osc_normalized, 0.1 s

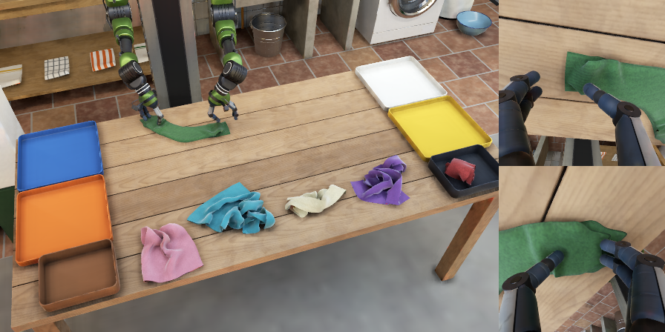R 404 -189 20, 1 1 -100, -79 -61 -2, 49, tips 0 -34 145, 12 33 146, -12 32 146. L 544 82 67, 0 0 -100, 3 -100 0, 57, tips 0 10 146, 12 -64 147, -12 -64 147. Base. Camera 1978 -249 1393, -64 20 -74, 31 95 0

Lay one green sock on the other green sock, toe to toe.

[0.013, 0.010, -0.001, 0.000, 0.000, 0.000, 0.36, 0.000, 0.000, 0.000, 0.000, 0.000, 0.000, 0.000, 0.000, 0.000, 0.000, 0.000, 0.000, 0.000, 0.000, 0.000, 0.08, 0.000, 0.000, 0.000, 0.000, 0.000, 0.000, 0.000, 0.000, 0.000, 0.000, 0.000, 0.000]
